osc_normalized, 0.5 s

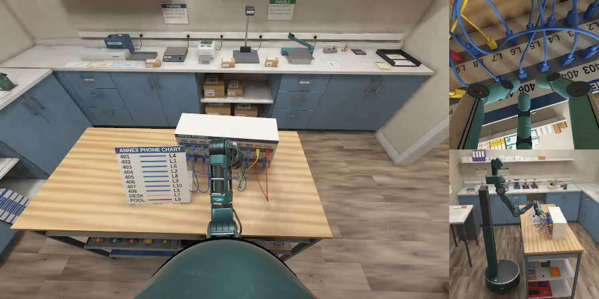R 620 -25 195, 76 3 -65, 48 64 60, 23, tips 0 -16 153, 24 14 153, -14 8 153. Base. Head 0 50. Camera 107 0 825, 64 0 -77, 0 -100 0

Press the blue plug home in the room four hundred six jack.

[0.087, -0.015, -0.080, -0.054, 0.035, 0.042, 0.69, 0.000, 0.000, 0.000, 0.000, 0.000, 0.000, 0.000, 0.000, 0.000, 0.000, 0.000, 0.000, 0.000, 0.000]
